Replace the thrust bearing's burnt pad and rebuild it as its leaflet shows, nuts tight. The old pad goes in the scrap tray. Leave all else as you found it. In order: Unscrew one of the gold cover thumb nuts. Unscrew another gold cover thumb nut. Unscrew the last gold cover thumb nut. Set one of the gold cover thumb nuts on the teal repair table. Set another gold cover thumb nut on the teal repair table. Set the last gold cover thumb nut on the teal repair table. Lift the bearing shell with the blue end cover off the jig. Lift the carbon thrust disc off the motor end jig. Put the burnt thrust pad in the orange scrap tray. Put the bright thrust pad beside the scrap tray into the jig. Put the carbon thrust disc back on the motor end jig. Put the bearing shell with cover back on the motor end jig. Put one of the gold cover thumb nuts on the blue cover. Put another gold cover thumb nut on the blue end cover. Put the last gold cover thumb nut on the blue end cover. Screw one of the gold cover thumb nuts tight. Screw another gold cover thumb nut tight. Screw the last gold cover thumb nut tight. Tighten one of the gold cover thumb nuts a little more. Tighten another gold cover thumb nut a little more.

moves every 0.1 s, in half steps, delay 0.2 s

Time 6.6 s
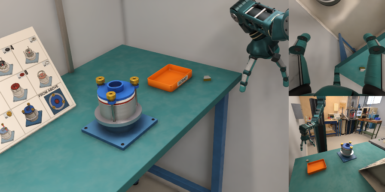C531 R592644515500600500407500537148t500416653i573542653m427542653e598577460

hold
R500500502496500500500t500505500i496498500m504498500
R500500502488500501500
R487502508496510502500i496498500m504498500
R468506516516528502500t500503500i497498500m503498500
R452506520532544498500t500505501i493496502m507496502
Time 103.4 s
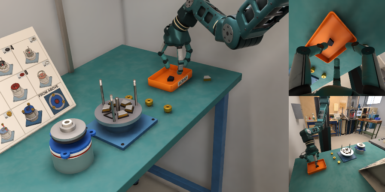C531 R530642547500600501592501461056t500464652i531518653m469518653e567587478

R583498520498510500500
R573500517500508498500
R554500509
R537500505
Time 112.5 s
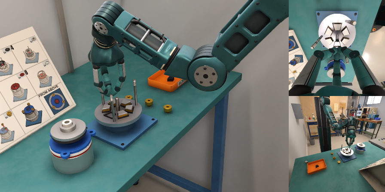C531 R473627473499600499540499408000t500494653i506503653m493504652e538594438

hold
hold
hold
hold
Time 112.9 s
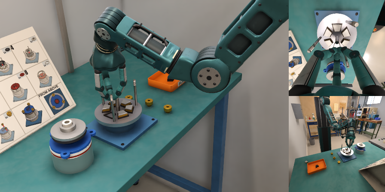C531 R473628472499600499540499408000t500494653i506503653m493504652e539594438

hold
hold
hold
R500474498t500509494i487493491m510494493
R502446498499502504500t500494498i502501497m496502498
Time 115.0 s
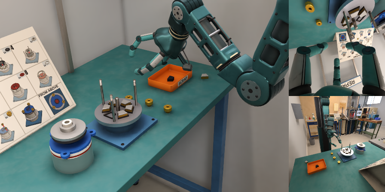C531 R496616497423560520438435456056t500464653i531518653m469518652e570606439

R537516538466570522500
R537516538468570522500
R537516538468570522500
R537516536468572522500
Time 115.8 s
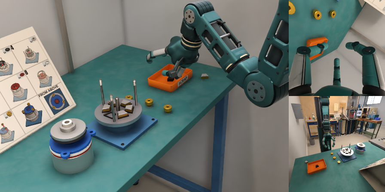C531 R514623515451557565474419552056t500464653i531518653m469518652e572606440

R533518542474572521500
R535518542475572523500
R535516542475572525500
R537518540477572527500
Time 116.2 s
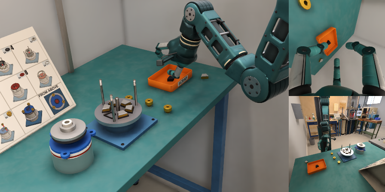C531 R520627523474564572513428568056t500464653i531518653m469518652e571605444

R535516538482572532500
R533516536484572536500
R531514536484570536500
R531512540484568536500
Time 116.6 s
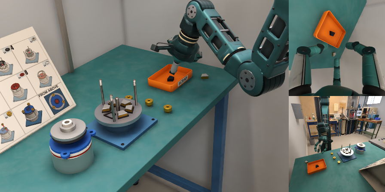C531 R528631531497572570561446558056t500464653i531518653m469518652e571604448

R533512542483568538500
R537512542479566539500
R537514542474566537500
R536514544472566536500
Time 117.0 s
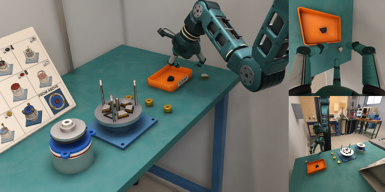C531 R536634539509581558593473524056t500464653i531518653m469518652e572603453

R538518546468564534500
R540520547462562533500
R540518549457558528500
R538514546454550522500
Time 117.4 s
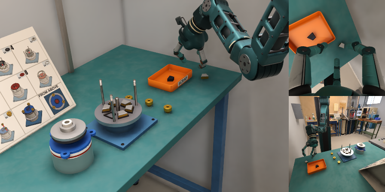C531 R545638548507595531597500475056t500464653i531518653m469518652e574598464

R530510534460536515500
R521506522469524508500
R509502509484512502500
R502498502494504501500
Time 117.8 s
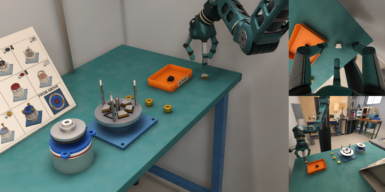C531 R551641555500600503587501450056t500464653i531518653m469518652e576587480

hold
hold
hold
R500502500
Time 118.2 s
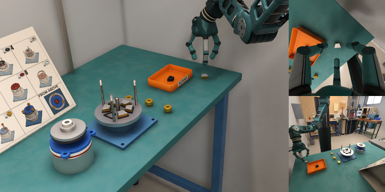C531 R551641555500600498585499447056t500464653i531518653m469518652e576585482

hold
hold
Rt500512500i491495500m498501500
Rt500517503i489494503
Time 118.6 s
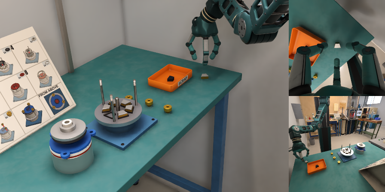C531 R551641555500600498585499447056t500464653i531518653m469518652e576585482

Rt500518502i489494503m498501500
Rt500519499i488493501
Ri485491497
Ri487493497
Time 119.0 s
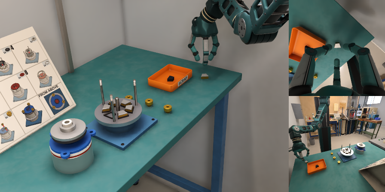C531 R551641555500600498585499447038t500481655i522512655m467519653e576585482

Rt500502499
hold
hold
R500534504500492500500
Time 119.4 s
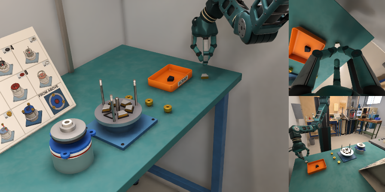C531 R551641555500600498585499447021t500492653i508505653m467519653e576585482

R501564506502486500500
R503572506
R503556506
R504536501500500500500
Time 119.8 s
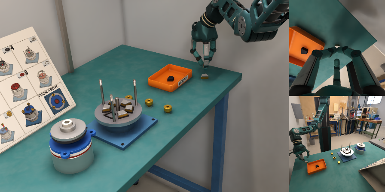C531 R551649556500600498588499453021t500491653i508505653m467519653e576583484

R502518500
hold
hold
hold
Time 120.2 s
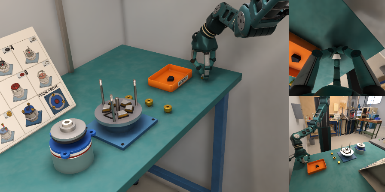C531 R552656556500600498588499453021t500491653i508505653m467519653e576582486

Rt500504500i496498500m504497500
R500498498500498500500
Rm504497500
Rm504497500
R500500498500498500500t500503499m505497500
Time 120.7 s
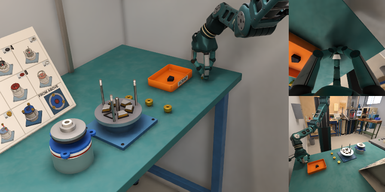C531 R552656556500600499589499454017t500493654i507504654m470517653e576582485

hold
R498500500i496498498m501500500
R498502500500498500500t500507497i491495495m505497498
Rt500511494i486492491m511494495
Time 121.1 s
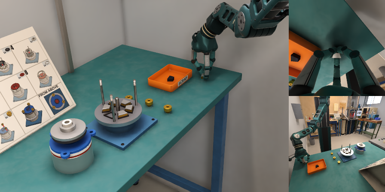C531 R552656556500600499589499454014t500493654i507504654m473516653e576582485

Rt500513493i483490489m514492494
hold
Rt500513493
R502498500500502500500
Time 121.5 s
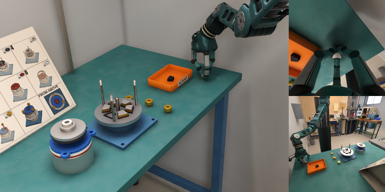C531 R552656556500600499589499455011t500494653i506504653m475515652e576582485

R500492500500504500500
R500474500500504500500
R498460500504500500500
R498458496520492498500
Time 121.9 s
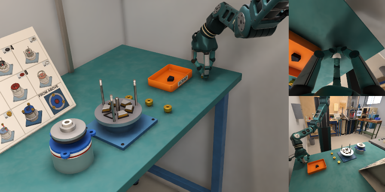C531 R552654556500600499588499453011t500494653i506504653m475514652e576583484

R493466489538482495500
R487468479549472490500
R478464468550458482500
R469462460549446474500
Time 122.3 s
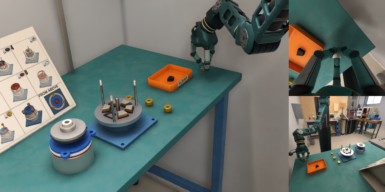C531 R550645554504597526595505468011t500494653i506504653m475514652e576594471

R460466455542440467500
R458474455534436464500
R461480459527434460500
R463484460523432459500
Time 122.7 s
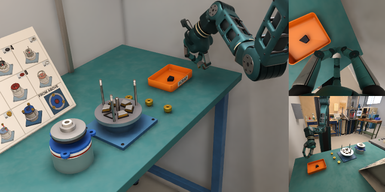C531 R543639547507585552599489505011t500494653i506504653m475514652e575602456

R465484458519432459500
R464484456515430462500
R465484458513430462500
R465486460513430462500
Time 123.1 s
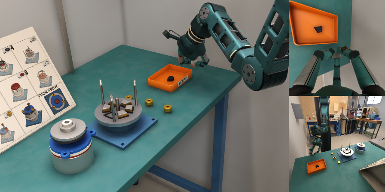C531 R535635539501575567578458546011t500494653i506504653m475514652e573604450

R463486462512428464500
R463486460514428466500
R463484460519426471500
R464486456523426475500
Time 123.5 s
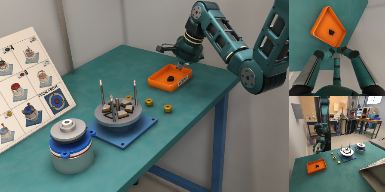C531 R527632531484570570533437570011t500494653i506504653m475514652e571604448

R466484456526426479500
R464482456528426478500
R462482456528426480500
R458482457528426480500
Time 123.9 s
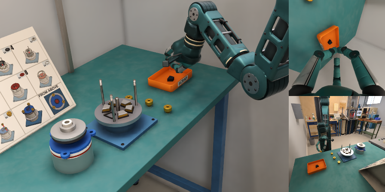C531 R519628522458562566485423562011t500494653i506504653m475514652e572606443

R458482457530426478500
R460484457532426478500
R465484458532426478500
R467484458532428478500
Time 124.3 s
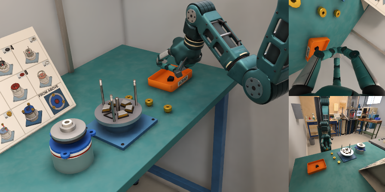C531 R510624512436558550448419527011t500494653i506504653m475514652e572606440

R465484460534430478500
R463484460534430478500
R461482465535430477500
R461480465537430477500
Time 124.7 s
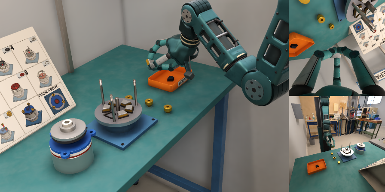C531 R502621503426561527434429477011t500494653i506504653m475514652e571606440

R459482463539432477500
R459484461541432477500
R459486459541434477500
R460484457541434475500
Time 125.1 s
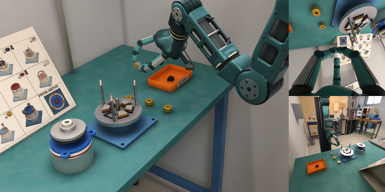C531 R494618495428569508447453430011t500494653i506504653m475514652e567605440

R456482457541436471500
R454480455540436469500
R452484452536436463500
R451488450531438460500
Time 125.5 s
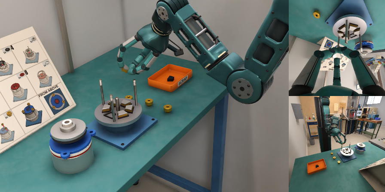C531 R485614486443582500480486403011t500494653i506504653m475514652e560603440

R451496448527440454500
R454512451522444449500
R463530462515450442500
R475544475507462445500
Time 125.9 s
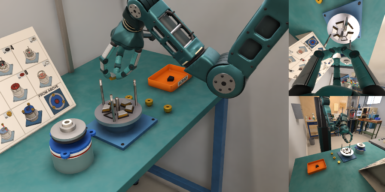C531 R476615476473596498522504403011t500494653i506504653m475514652e545598439

R491552489502480468500
R500552498
R504542500
R502524500500500502500
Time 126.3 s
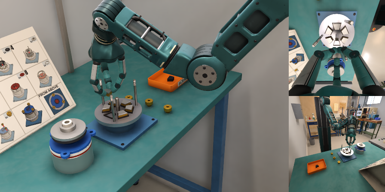C531 R473625472500600499540499408011t500494653i506504653m475514652e538594438

hold
hold
R498500500
R500500500
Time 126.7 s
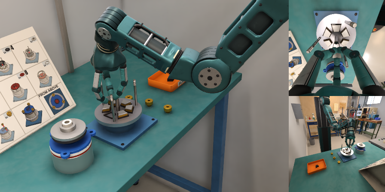C531 R473628472499600499540499408011t500494653i506504653m475514652e539595438

R502500500
hold
R500500498
hold
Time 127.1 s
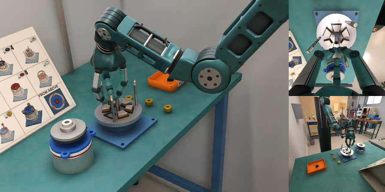C531 R473628472499600499540499408011t500494653i506504653m475514652e540595438

R498500500
hold
hold
hold
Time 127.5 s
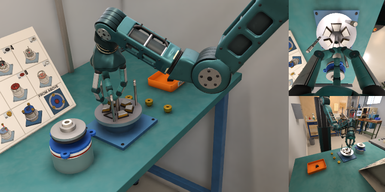C531 R473628472499600499540499408011t500494653i506504653m475514652e539595438

R500526500
R500550498
R502548498
R502530500
R502520502
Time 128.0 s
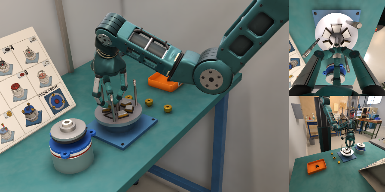C531 R473635472499600499540499408011t500494653i506504653m475514652e541596437

R500518502
R498514500
R498510500
R500506500
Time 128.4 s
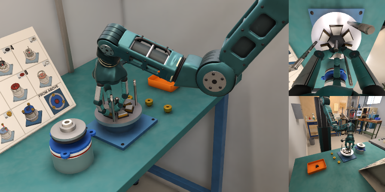C531 R473639472499600499540499408011t500494653i506503653m475514652e542596437

hold
hold
Rt500498500i502501500m496502500
Rt500498499m497502499
Rt500498499
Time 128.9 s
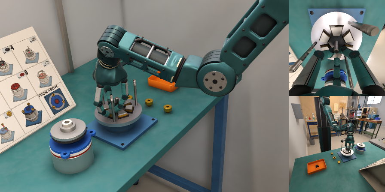C531 R473639472499600499540499408011t500494653i506503653m475514652e542596437

Ri501501499m497502499
Rm497502501
Rm498501501
Ri501501501
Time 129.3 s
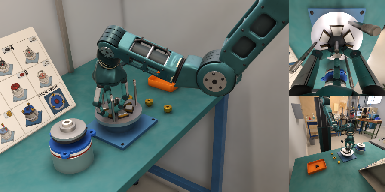C531 R473640472499600499540499408017t500491652i507504652m470517651e542596437

hold
Ri499500501
Ri499499501
Ri498499500
R500504500i499499501
Ri500500501
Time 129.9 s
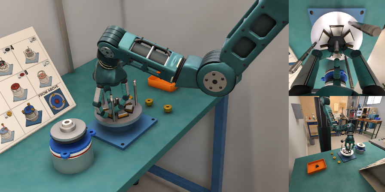C531 R473640472499600499540499408018t500491652i506504652m470518652e542596437

R500504502i501500501
R500502504i502501501
R501490506i503502501
R500476504i503502500
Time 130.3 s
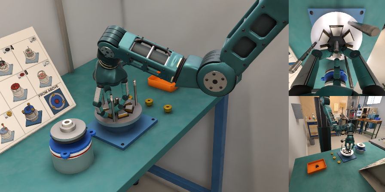C531 R473639472499600499540499408018t500491653i506504653m470518652e542596437

R498464502i500500499
R500458500m500500501
R500438498i499499500
R498418498
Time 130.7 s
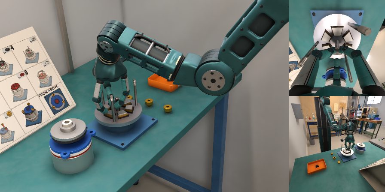C531 R473634473499600499540499408019t500491652i509505653m470518652e541595438

R498420498
R498438500
R500466500
hold
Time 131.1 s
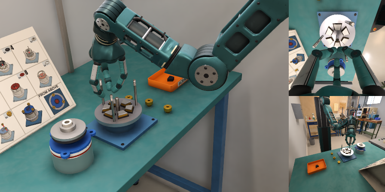C531 R473619473498600499540500408019t500491652i508505653m470518652e536592439

hold
hold
hold
R502488500497514521500t500488500i510506500m512493500
R506478499491530543500t500482500i515509500m507496500
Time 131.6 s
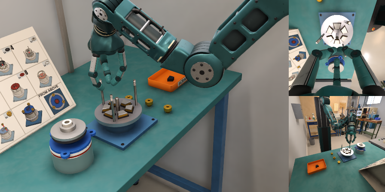C531 R473617473499600499540499408019t500491652i508505653m470518652e535591440

R511474493483542557500t500479500i519511500m501500500
R512476484477546559500t500481500i518510500m491505500
R511480478469550556500t500482500i517510500m486508500
R511488472462550551500t500482500i517510500m484509500
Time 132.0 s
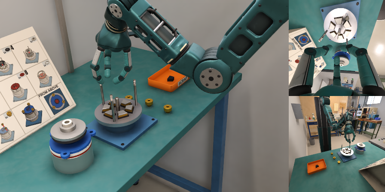C531 R473612472468595495518501402039t500472653i523513653m475515653e546598438

R508496469455552544500t500482500i517510500m484509500
R508502469450554536500t500482500i516509500m484509500
R506506471447556529500t500485500i514508500m486508500
R506508471447556525500i509505499
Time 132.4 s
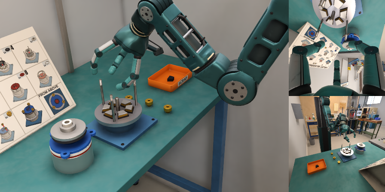C531 R474609465431572490481469407089t500446653i546526653m454526653e558604434

R504510469444556521500
R502508469446558519500
R498508468446560519500
R494508468448560517500
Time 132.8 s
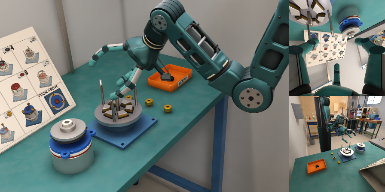C531 R475611460419558495459437434109t500437653i554531652m446531653e564606431

R486508469448560517500
R480506472447562515500
R479506474449564512500
R479506476449564510500
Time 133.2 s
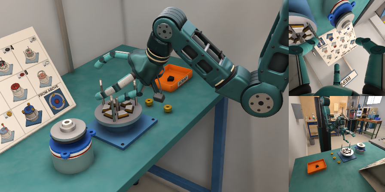C531 R473612454413548512450415482109t500437653i555532652m446531653e566607428

R475508479451564510500
R471506481451564510500
R469504482451566510500
R472502483451566510500
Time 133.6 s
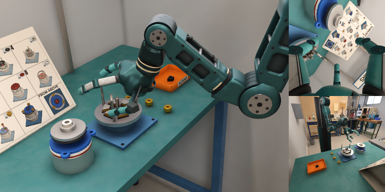C531 R468613449420549534462414534109t500437653i555532652m446531653e561606427

R472502485449564510500
R472500489449562510500
R473500491447562513500
R473500491447562515500
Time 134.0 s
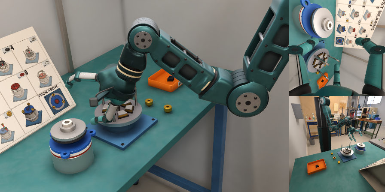C531 R462614446438561550499436577109t500437653i555532652m446531653e553603426

R473502491445560515500
R473504491445558511500
R473504491442556507500
R471506492442556501500
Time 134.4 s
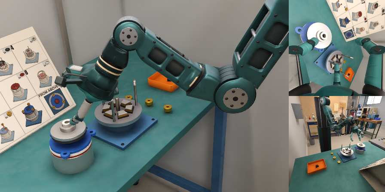C531 R457615444452573549535465587109t500437653i555532652m446531653e547600427

R471508492440554491500
R471510494441554483500
R471514496444552475500
R475516497450548468500
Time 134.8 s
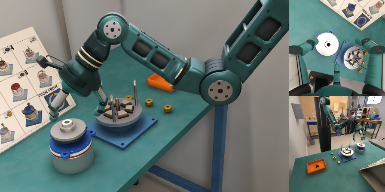C531 R451617442473593527572501569109t500437653i555532652m446531653e537594430

R482516498460536469500
R490514499473526475500
R498508498486514488500
hold
